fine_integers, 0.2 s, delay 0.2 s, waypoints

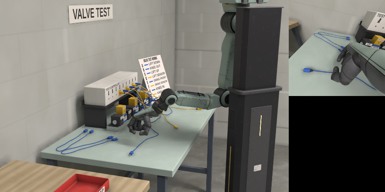R 120 547 58, -22 34 -91, 83 56 0, 11, tips 22 35 129, 24 78 130, 8 53 90, -14 48 80. Base. Camera -1643 1250 748, 89 -38 -24, -39 -92 -1
11950,54692,5846,-12977,-24330,-2835,1090,2227,3524,12859,2361,7789,13006,782,5259,8970,-1360,4802,7952,0,0,0

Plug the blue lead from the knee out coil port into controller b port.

5160,58355,4071,-9564,-25510,-2094,1106,2238,3506,12822,2348,7791,13027,781,5266,8988,-1360,4836,7909,-3,1,1
